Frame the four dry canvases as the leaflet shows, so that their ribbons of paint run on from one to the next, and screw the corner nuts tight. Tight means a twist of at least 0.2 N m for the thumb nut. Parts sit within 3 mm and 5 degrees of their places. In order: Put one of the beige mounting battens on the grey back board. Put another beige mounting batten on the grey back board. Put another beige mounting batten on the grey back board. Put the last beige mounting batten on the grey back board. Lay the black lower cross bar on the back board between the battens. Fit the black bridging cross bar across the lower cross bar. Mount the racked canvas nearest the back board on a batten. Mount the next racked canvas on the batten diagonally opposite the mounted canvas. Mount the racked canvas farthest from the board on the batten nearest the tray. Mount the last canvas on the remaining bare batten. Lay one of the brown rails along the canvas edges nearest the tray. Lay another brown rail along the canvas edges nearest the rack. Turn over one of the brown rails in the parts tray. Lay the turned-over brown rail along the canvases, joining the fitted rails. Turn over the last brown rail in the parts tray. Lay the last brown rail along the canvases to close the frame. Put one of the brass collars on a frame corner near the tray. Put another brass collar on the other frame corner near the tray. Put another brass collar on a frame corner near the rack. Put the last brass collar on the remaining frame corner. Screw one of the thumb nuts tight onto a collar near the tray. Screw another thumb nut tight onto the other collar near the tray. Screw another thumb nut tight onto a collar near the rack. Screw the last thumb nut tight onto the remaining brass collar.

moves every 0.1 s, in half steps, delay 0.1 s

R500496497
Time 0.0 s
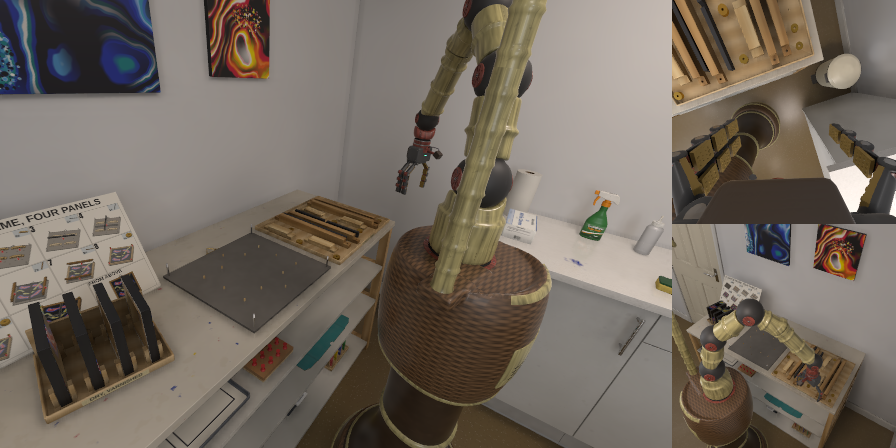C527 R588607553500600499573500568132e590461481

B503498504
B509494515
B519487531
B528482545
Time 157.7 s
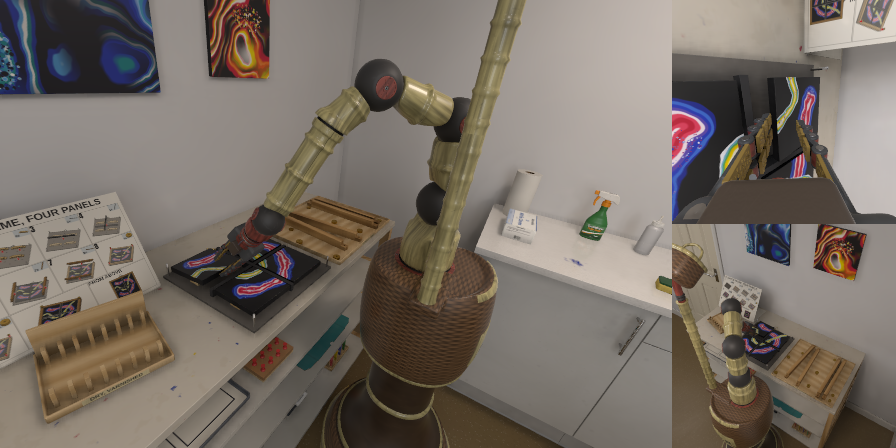C527 R429646457445576534434435539040e527509446

R514454496
R508470497
R504488499
hold
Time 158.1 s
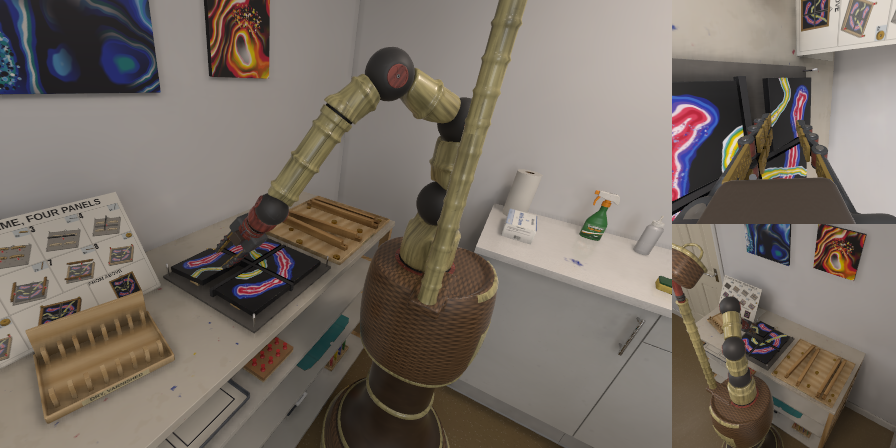C527 R431639456445576534434435539040e532503446

hold
hold
R486490512496500493460
R466486525490500485500
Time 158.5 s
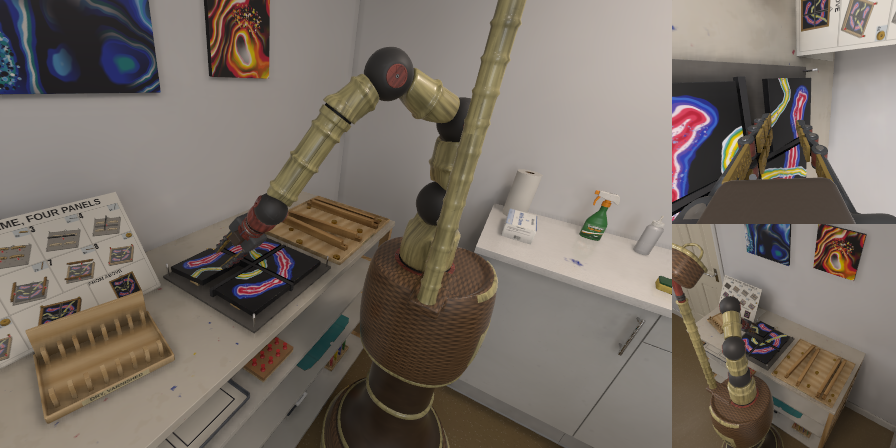C527 R430639456446577533433437539040e531502446

R446484535486500478500
R445488536486500475500
R443488537486500475500
R445490536486500475500
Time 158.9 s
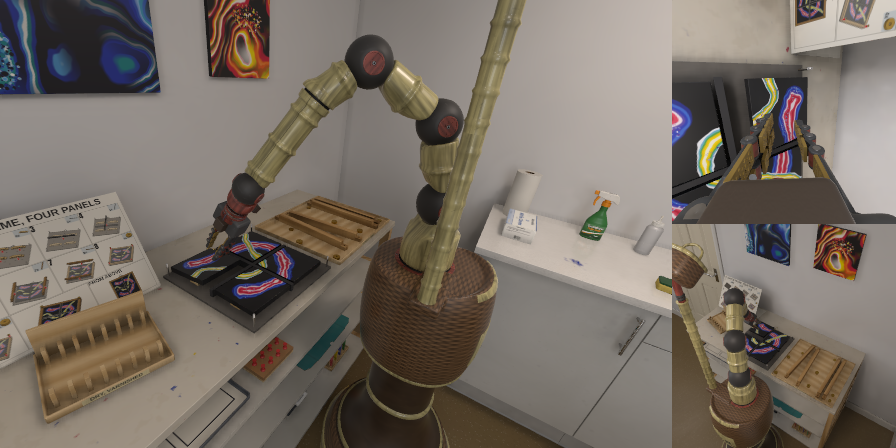C527 R420637462458587527425450544030e520498450

R443494537484500475500
R439502538483500473500
R430514543480500470500
R424526545479500468500
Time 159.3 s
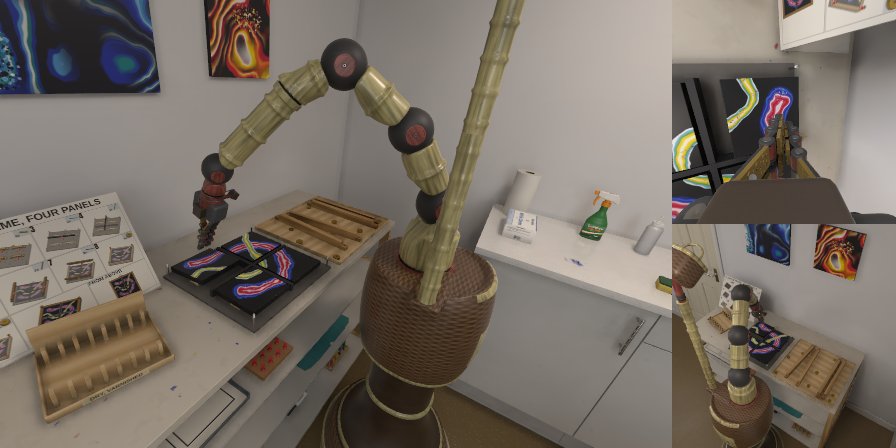C527 R406638471478596515417473550000e503504459

R426534544479500468500
R437534539481500472500
R451526532487500480500
R471514521492500488500
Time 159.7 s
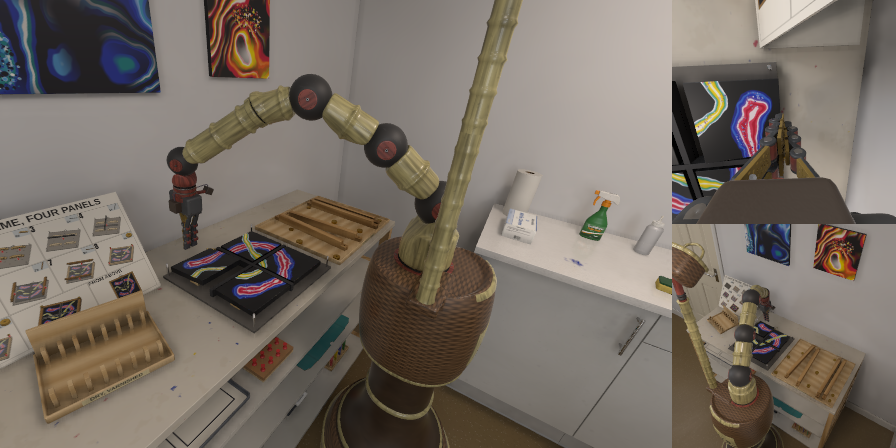C527 R392645479499600502414498552000e486525467

R491504508
hold
hold
R501496502500500500500
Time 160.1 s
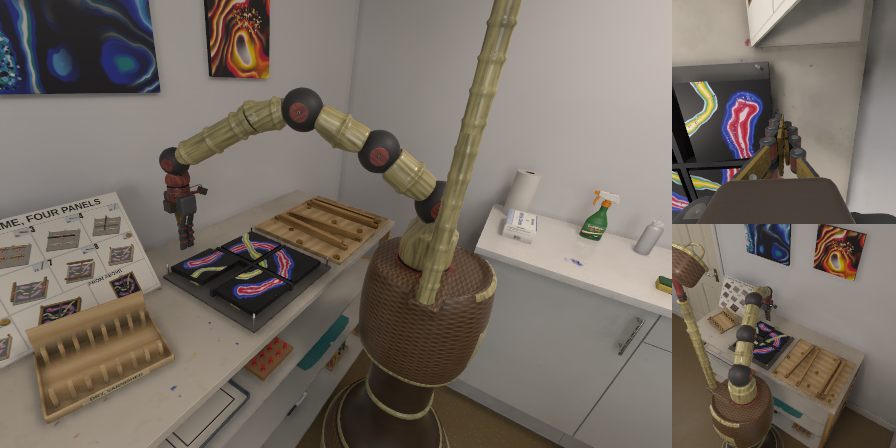C527 R391646480501600501414500552000e484529468

hold
hold
hold
hold
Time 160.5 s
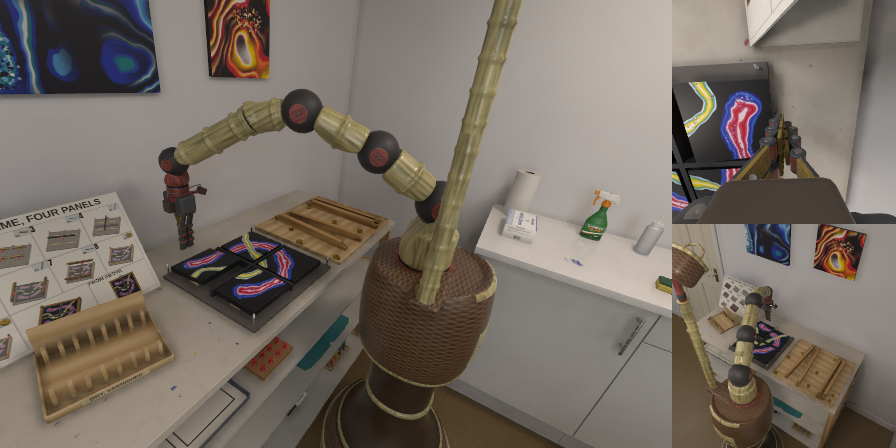C527 R390646480501600501414501552000e484530468

R506494501
hold
hold
hold
R506520498
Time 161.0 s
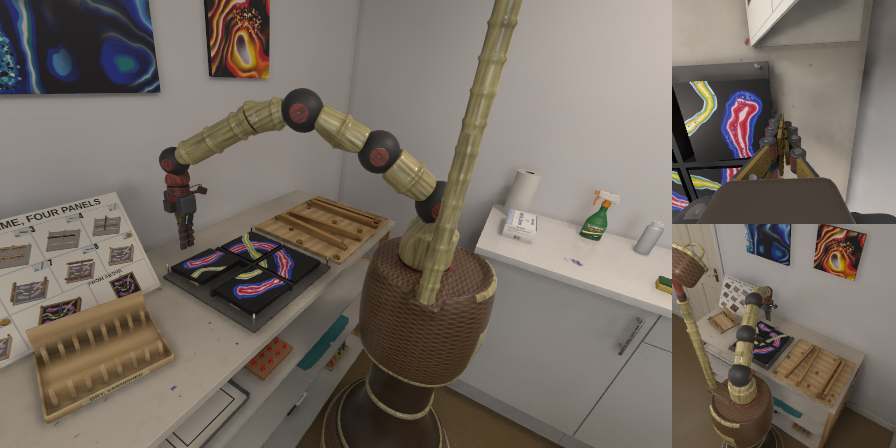C527 R390646480501600501414500552000e484529468

R508542497498498501500
R511552495
R511536495
R521516491
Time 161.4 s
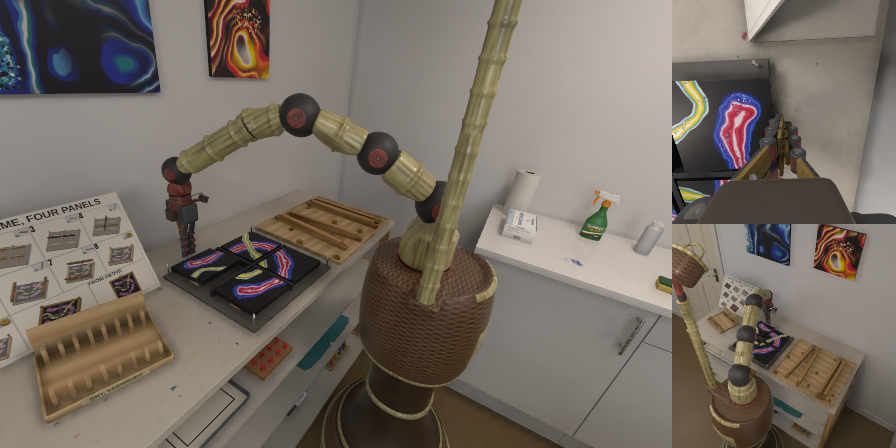C527 R391654480501600500414501551000e483532469

R529502486
R532494484
R531496485
R523496487
